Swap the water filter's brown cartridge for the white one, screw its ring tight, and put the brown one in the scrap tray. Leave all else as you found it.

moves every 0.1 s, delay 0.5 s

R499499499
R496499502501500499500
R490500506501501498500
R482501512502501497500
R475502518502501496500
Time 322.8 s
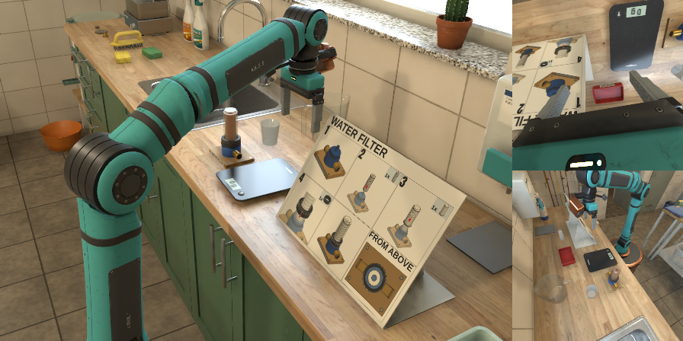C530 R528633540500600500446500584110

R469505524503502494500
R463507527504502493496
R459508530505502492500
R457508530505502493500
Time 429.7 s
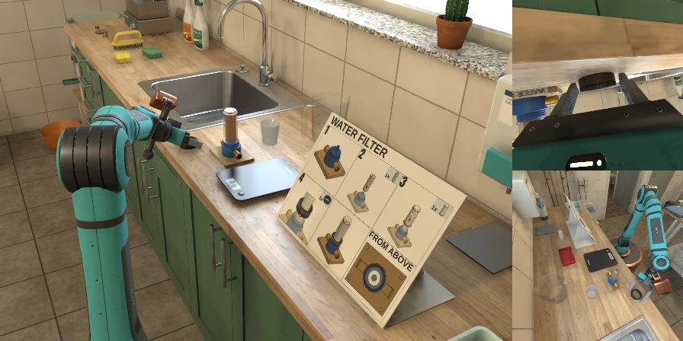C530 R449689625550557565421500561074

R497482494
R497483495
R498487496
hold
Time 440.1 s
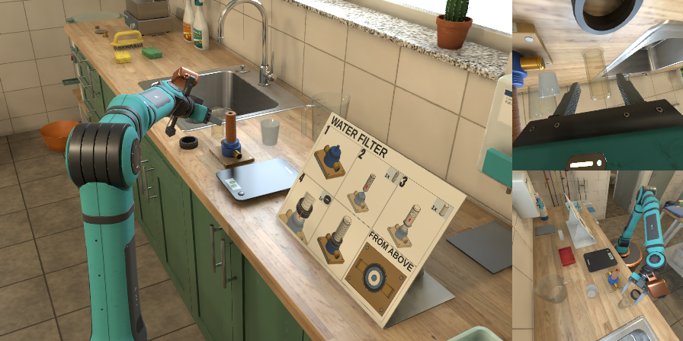C530 R464674634549557566420500560066

R497495491
R494492483
R491489478
R490487472
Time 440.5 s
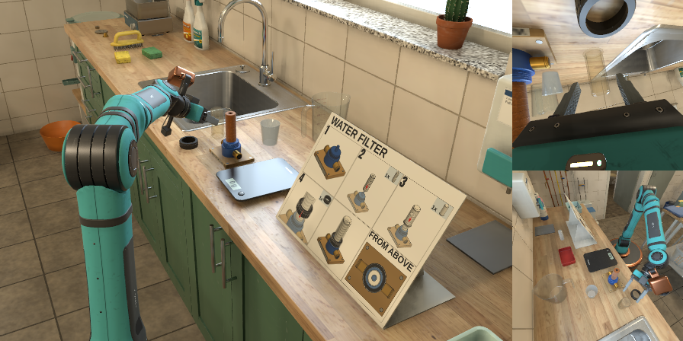C530 R462672632549557565420500560066

R491486468500500500503
R494485465
R499485463500500500494
R506486464
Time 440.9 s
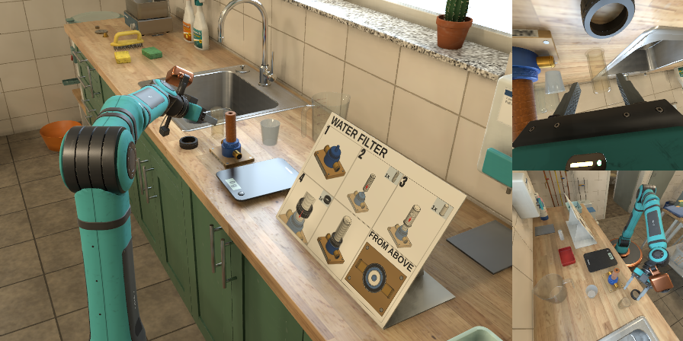C530 R461671628549557565420500560066

R513488465
R517491466
R519493467
R521493468
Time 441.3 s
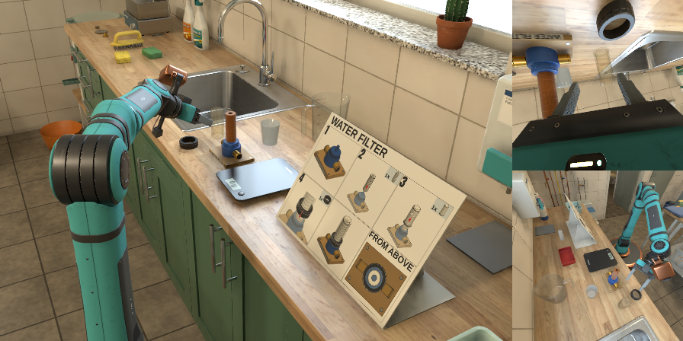C530 R458666617549557566420500560069

R522493471500501500495
R525495483
R526497496
R528501512
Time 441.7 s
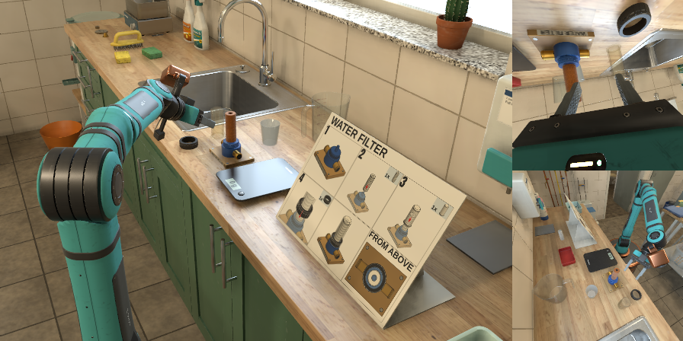C530 R462663606549557566420500560063

R527503521500500500496
R523504524
R518503520
R512502514
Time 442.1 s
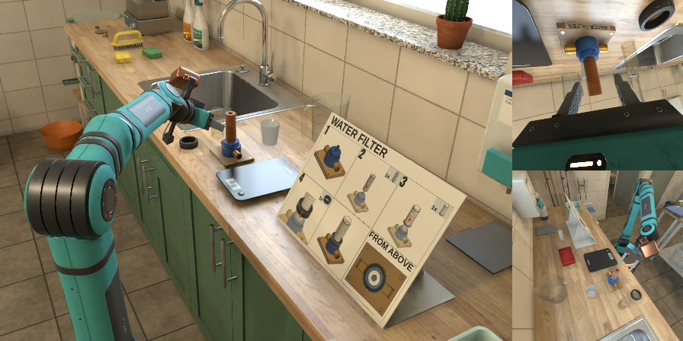C530 R471661596549557565421499561058

R508500509
hold
R502499501
hold
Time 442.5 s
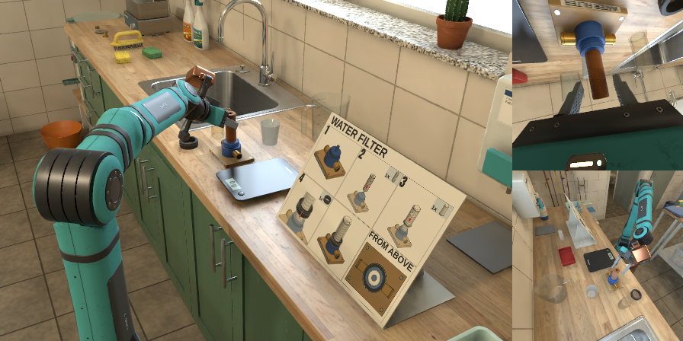C530 R481663604549558565420500561054

hold
hold
R499498499500500500460
R499498499500500500460
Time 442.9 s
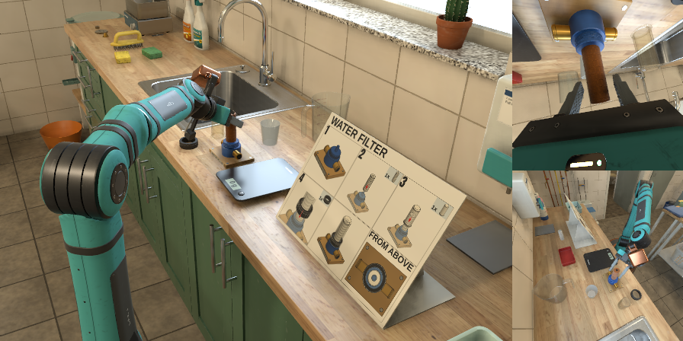C530 R484663607549558565421499561054

R499498498500500500460
R500498498500500499490
R500498498500500499490
R500499499500500500490
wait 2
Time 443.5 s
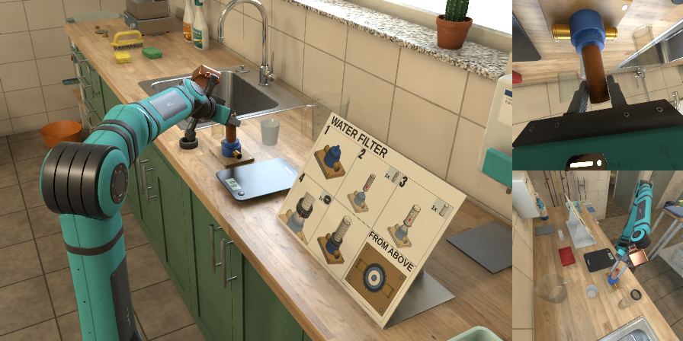C530 R484663607549557565421500561031

hold
hold
hold
R500497499
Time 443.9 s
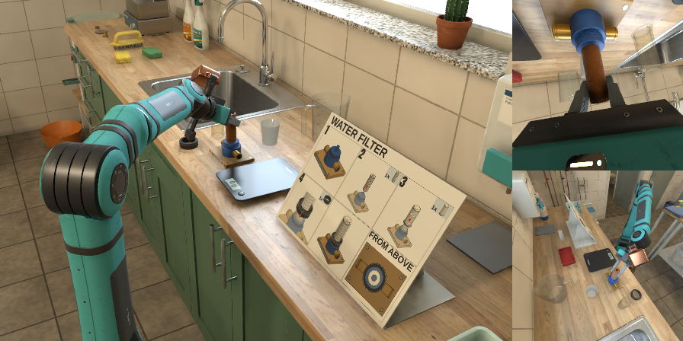C530 R484663607550557565420500561031

R500495499
R500493499
R500491499
R501489499
R501487499
R501486498
R500485498
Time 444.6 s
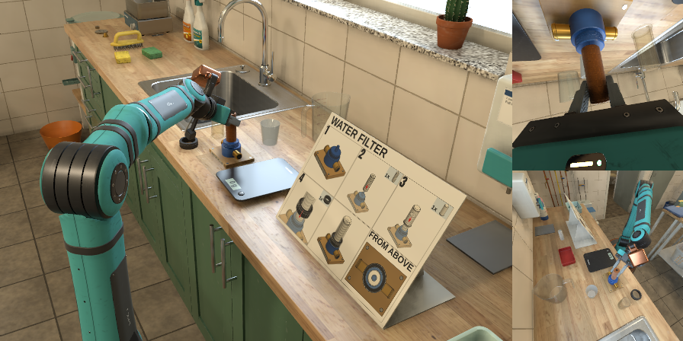C530 R484663607550558565421500561031

R500484498
R499484498
R499486498
R499488498
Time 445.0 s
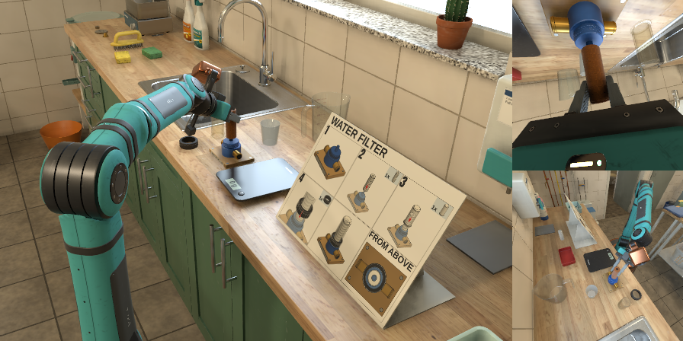C530 R484660608549558565420500561031

R499492499
hold
hold
hold
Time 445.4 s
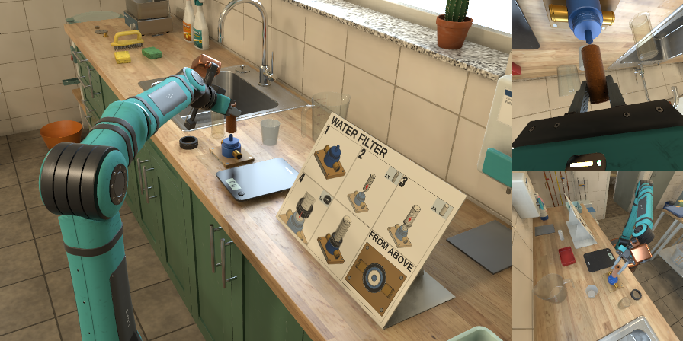C530 R484655607550557565421500561031

R505498497
R511499495
R519499491
R525500488
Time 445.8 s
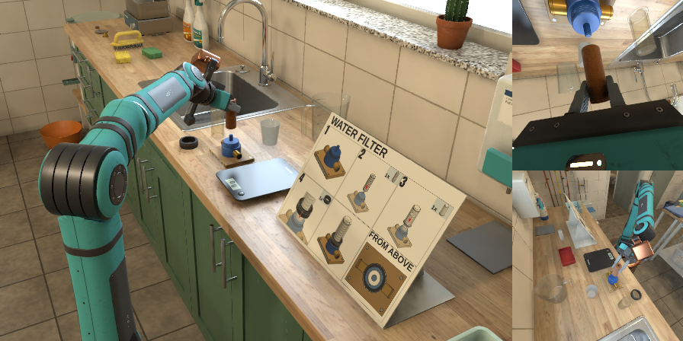C530 R484652607550558565421500561031

R532500486
R536500486
R539500487
R541500487
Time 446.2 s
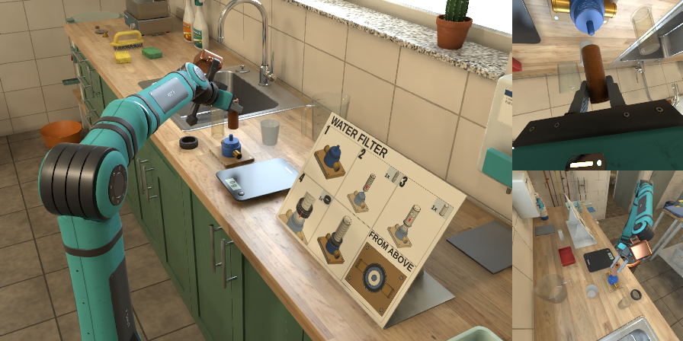C530 R485652607550558565421500561031

R541500487
R541501487
R541502489
R541504491
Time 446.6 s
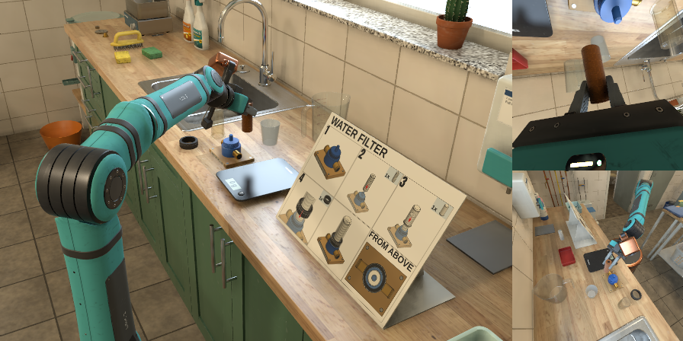C530 R496653603549558565420500560031

R541506493
R540509493
R539513494
R538517494
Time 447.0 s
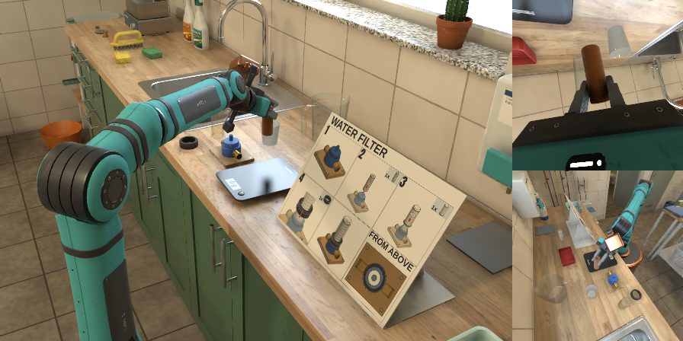C530 R513654598549558565420500560031

R536521495
R533525496
R525527496
R515527496
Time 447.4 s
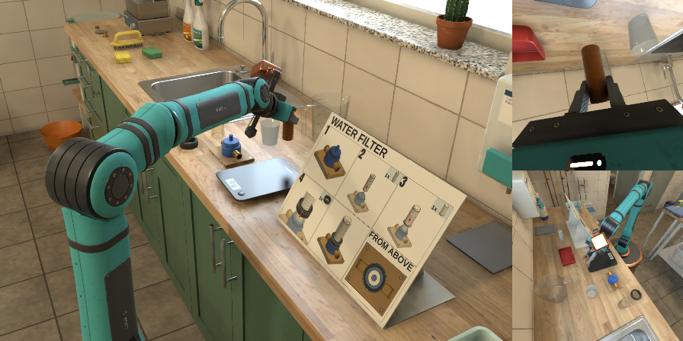C530 R528657596549558565420500560031

R507523495
R502519497
R500514498
R499510499
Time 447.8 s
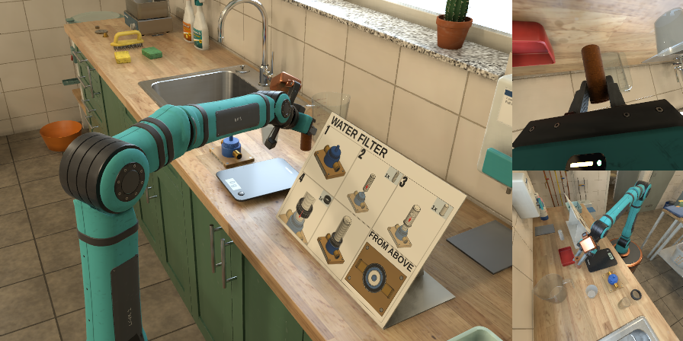C530 R541665595549558565420500561031

R500507499
R500505499
R500503499
R500502499
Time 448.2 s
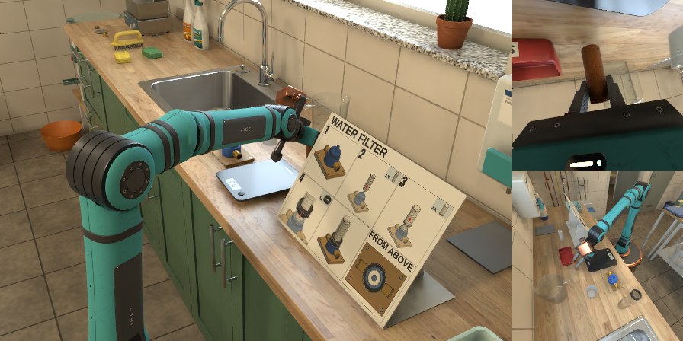C530 R544674594550557565421500561031

hold
hold
R499500499500500500525
hold
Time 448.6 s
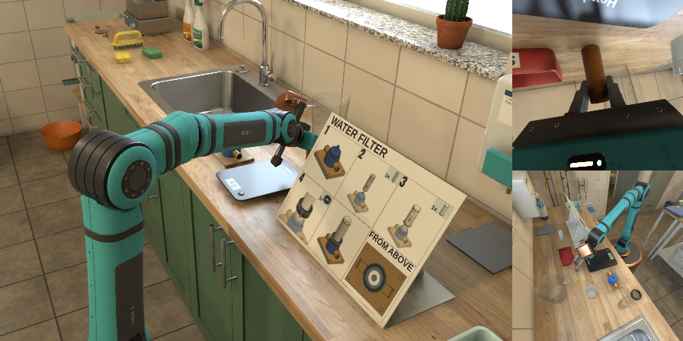C530 R544677594550557565421500561031

R499498500
hold
R500497499
R500495498
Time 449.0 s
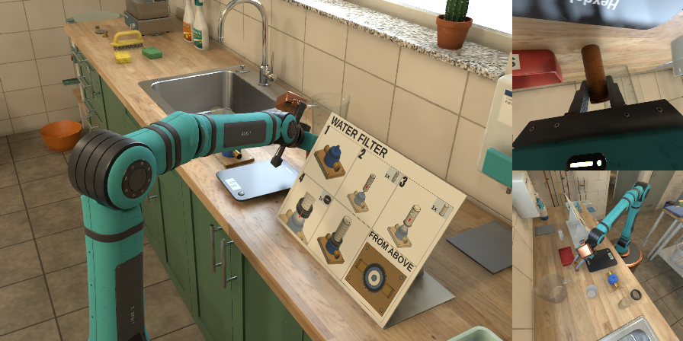C530 R544677594550557565421500561032

R499490498
R498482498500500500504
R498476498
R499470497
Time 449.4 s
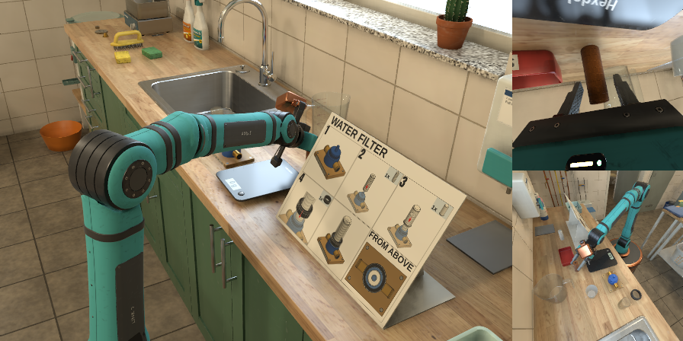C530 R544677595550557565421500561056

R499466496
R499464495
R500464495
R500468495
